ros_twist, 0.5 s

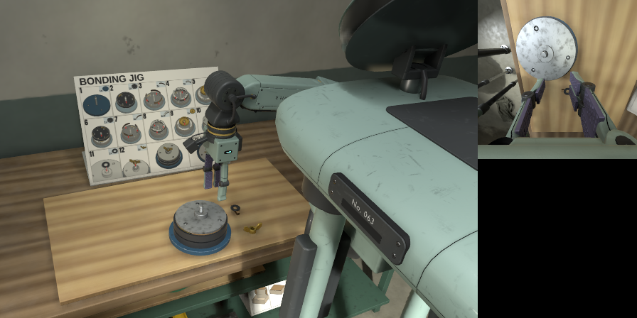R 509 134 127, -1 0 -100, 100 3 0, 44. Base. Camera -271 462 726, 77 -37 -52, -39 -92 8

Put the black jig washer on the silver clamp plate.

twist: {linear: {x: 0.024, y: -0.052, z: -0.009}, angular: {x: 0.00, y: 0.00, z: 0.69}}
gripper: {position: 0.044}
cmd_vel: {linear: {x: 0.000, y: 0.000}, angular: {z: 0.000}}
